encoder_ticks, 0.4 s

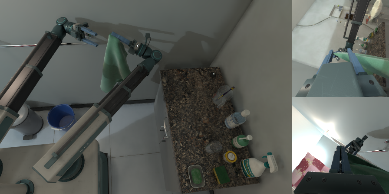R joints 43 127 125 110 -107 162, 624 -414 1372, 40 86 32, 49 10 -87, 3. L joints -23 198 192 101 -108 -159, 627 -316 1339, -64 -74 18, -34 7 -94, 48. Torso joints 808. Camera -75 -442 2075, 43 -12 -90, -12 -99 7
2539,127,125,3296,830,3891,3,1788,198,192,3196,822,239,48,808

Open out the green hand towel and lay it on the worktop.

2561,126,125,3325,857,3832,0,1792,198,192,3169,834,275,51,808
